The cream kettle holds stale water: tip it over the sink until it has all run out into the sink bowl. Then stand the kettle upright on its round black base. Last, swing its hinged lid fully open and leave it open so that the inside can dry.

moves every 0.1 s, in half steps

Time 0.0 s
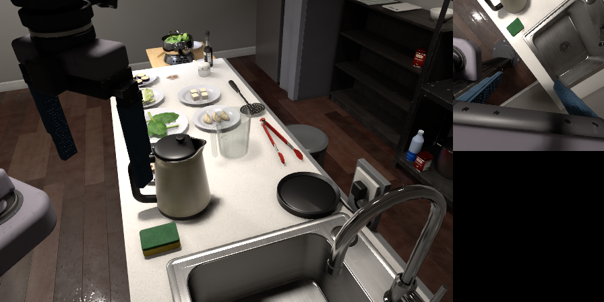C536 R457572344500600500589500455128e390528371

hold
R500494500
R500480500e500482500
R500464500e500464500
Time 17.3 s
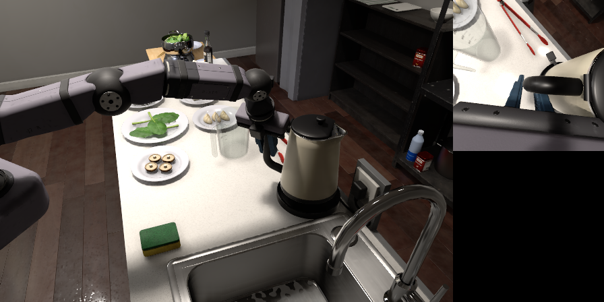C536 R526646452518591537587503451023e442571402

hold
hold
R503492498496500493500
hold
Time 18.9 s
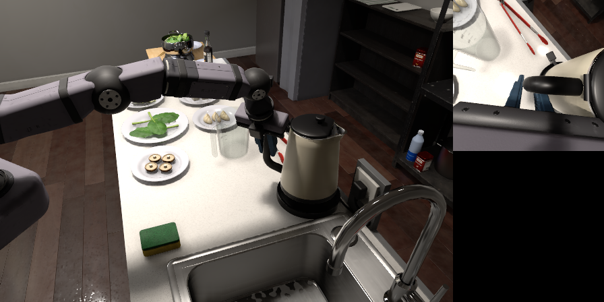C536 R526646452518591536587502451023e442571402

R505518497503500493500
R503522498502500496500
R505516497502500496500
R504510499
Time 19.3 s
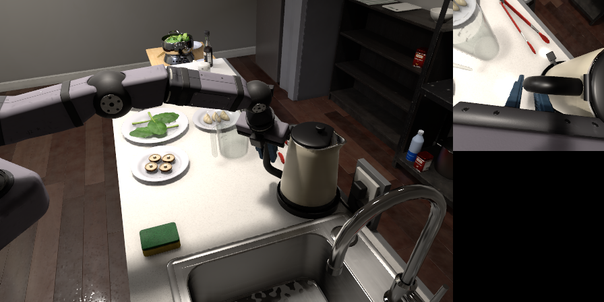C536 R527652451517590540588504452023e442572401

R504508499
R503502501498500494500
hold
hold
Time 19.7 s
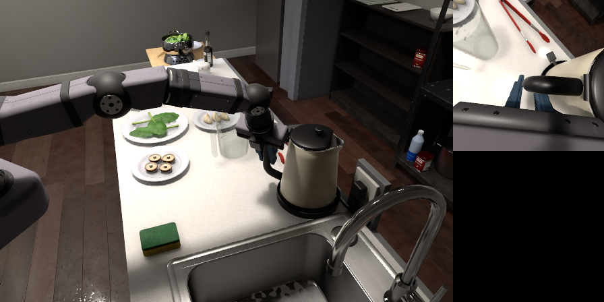C536 R527653451518590540588504452023e442573401

hold
R504500499503500501527
hold
hold
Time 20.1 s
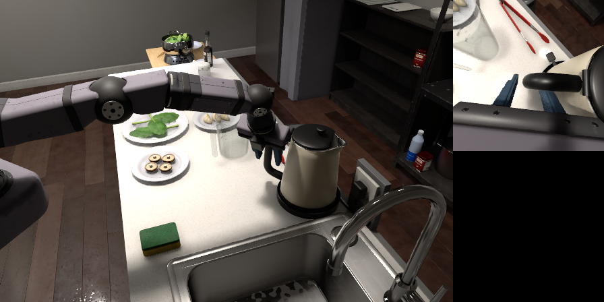C536 R527653451517590541588505452050e443575400

R501504502
R494496492
R488482474
R479464454
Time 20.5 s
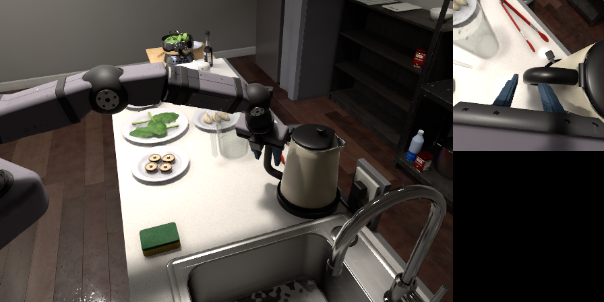C536 R526650448518590541588504452050e442569399

R470456441499502498500
R475436440501508497500
R489412447504520495500
R509394463509534492500
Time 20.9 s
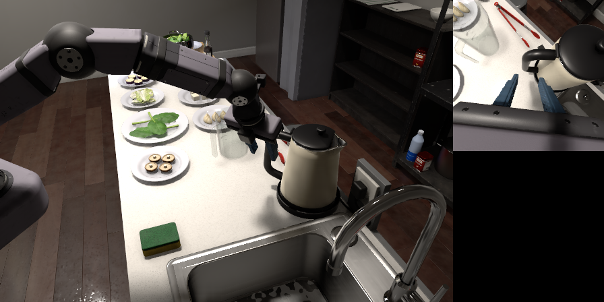C536 R522634436526588541582502442050e435548393

R526388481514544488500
R539390494514550486500
R548394500512552482500
R553410501510552482500
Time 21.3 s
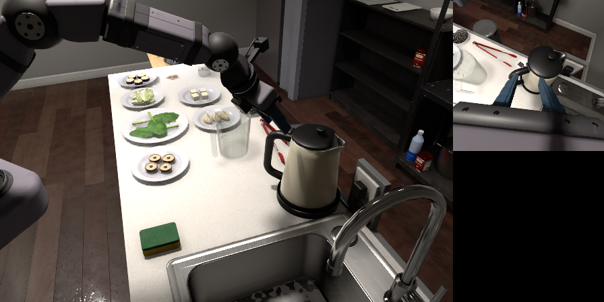C536 R531610434551579535555501417050e425534391

R558430500508550480500
R560456501507546481500
R562488500505542482500
R561518498505538485500
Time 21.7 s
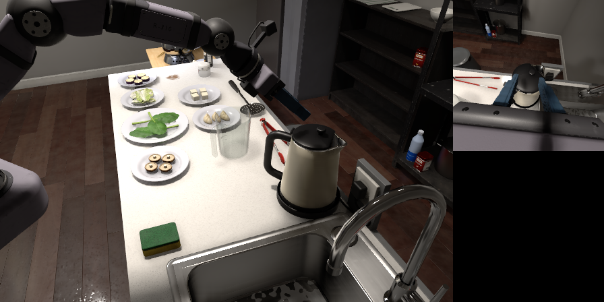C536 R544604434569570518525500403050e424535396

R555528500503532486500
R545526499501524487500
R525516498502514492500
R508506497
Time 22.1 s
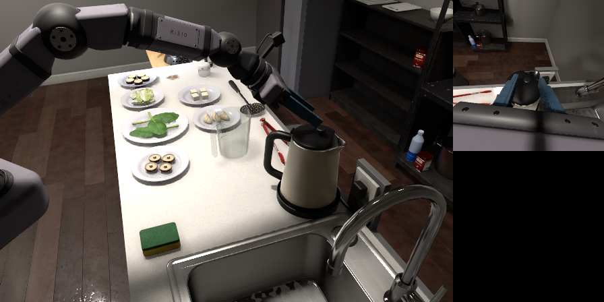C536 R552608434576564508511500401050e429542401

hold
hold
R509518503498502501497
R520530506500502500494
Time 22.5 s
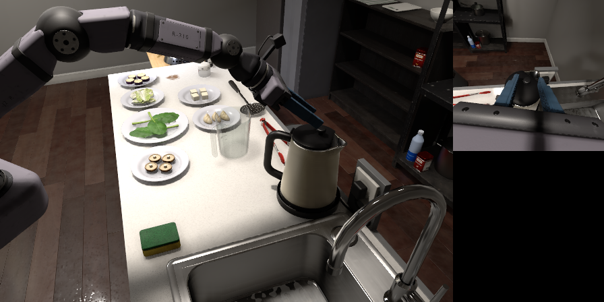C536 R553610434576565507510500400044e430544402

R527536504500502500500
R526532500500504500500
R522528500
R518522502
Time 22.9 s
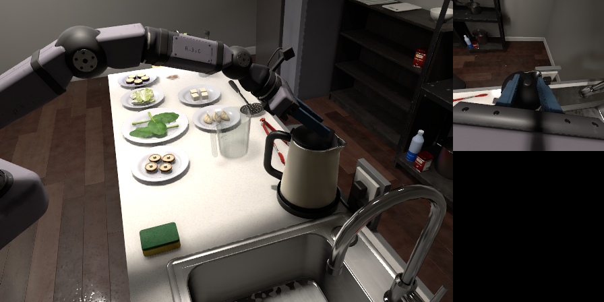C536 R558617435576565506508500400044e434552403

R510512501
R503504501500500500503
hold
R500500500500500500472
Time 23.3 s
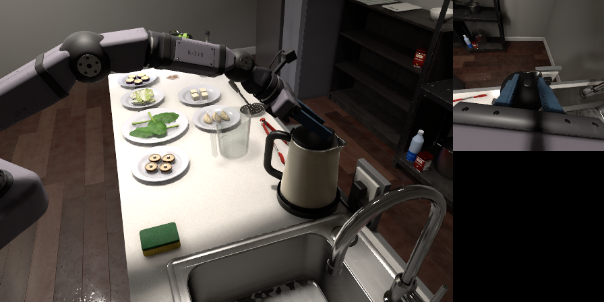C536 R559618435576565506508500400047e436555404

R500500500
hold
hold
hold
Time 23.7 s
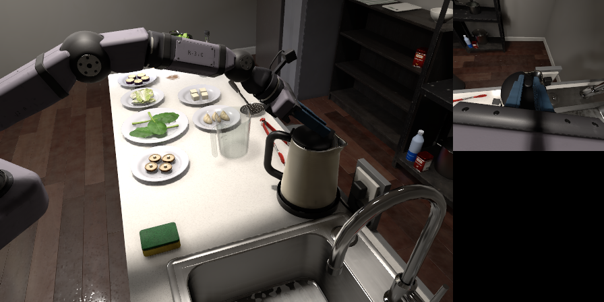C536 R559618435576565506508500400023e436555404

hold
R496490501491502494500
R492480503484502487500
R486470507476502482500
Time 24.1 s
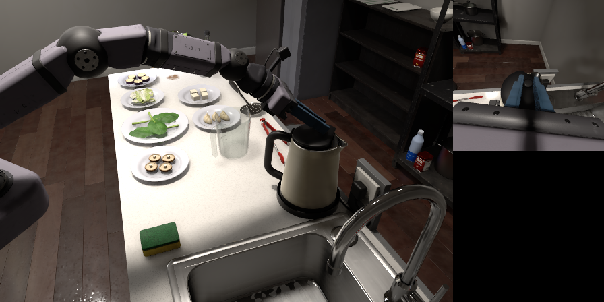C536 R558615435580560500507492401023e434553405

R478466510472504480500
R473466513471506478500
R469466515470508477500
R466470518472510475500
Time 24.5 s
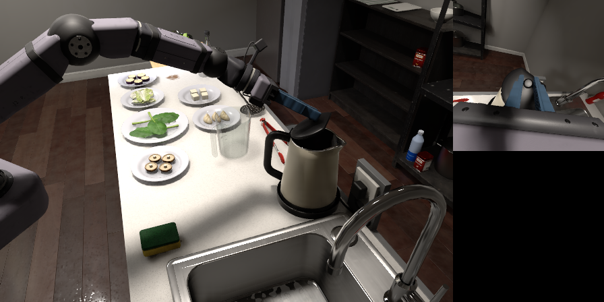C536 R553608438589543484498469405023e429549411

R464474519473512474500
R463482517475514476500
R462488518477514477500
R462494515480514477500
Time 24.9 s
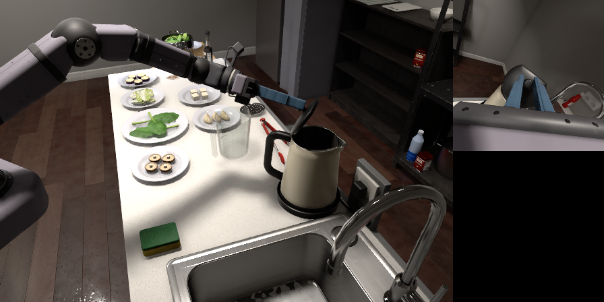C536 R545603441593520469481454413023e426553420

R465498516484514479500
R472502512488512482500
R478504507491510487500
R488504503496506493500
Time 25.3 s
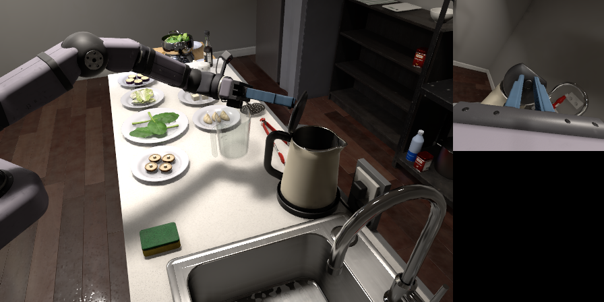C536 R539603444592505461468451419023e425562427

hold
R499504498
hold
R500504500498500501527
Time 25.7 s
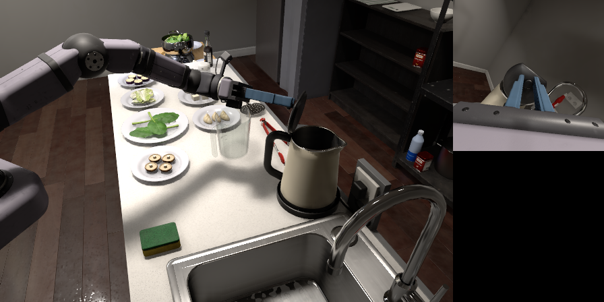C536 R539603444592505460468451419023e425563427

hold
hold
hold
R496498501501500502507
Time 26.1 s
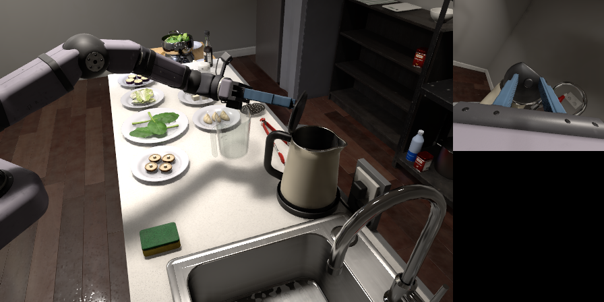C536 R539603444592505460468450420057e425563427

R474496512
R449490524500500500508
R426484532
R417480533500502500505
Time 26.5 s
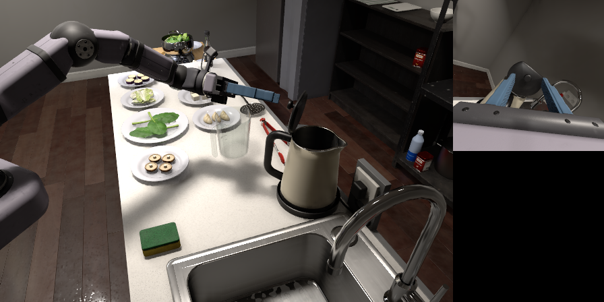C536 R527601449592505461468450419070e420557429

R427480531500502500500
R444482525
R472490512
R491496504
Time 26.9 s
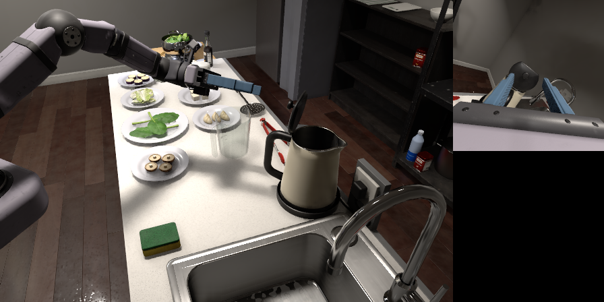C536 R517598454592505460468450419070e413552432

R500500500
hold
hold
hold
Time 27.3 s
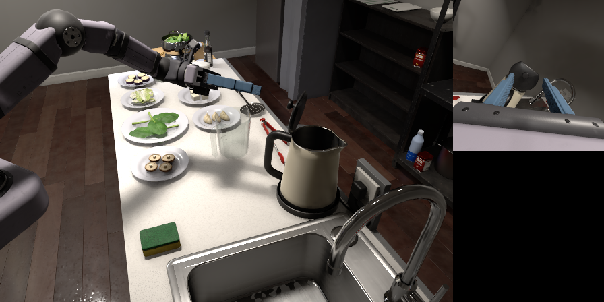C536 R517598454592505460468450420070e413552432

hold
hold
hold
hold
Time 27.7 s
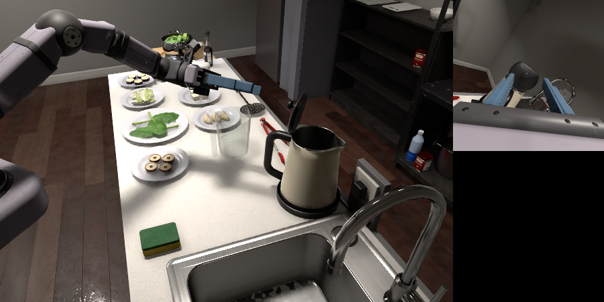C536 R517598454592505460468450420070e413552432

hold
hold
hold
hold
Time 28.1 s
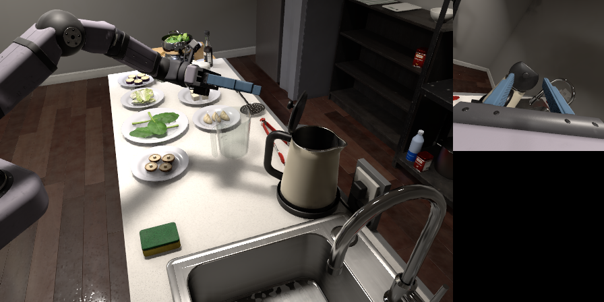C536 R517598454592505460468450420070e413552432

hold
hold
hold
hold
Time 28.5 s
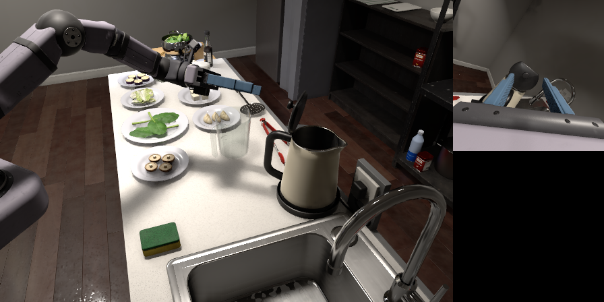C536 R517598454592505460468450420070e413552432

done
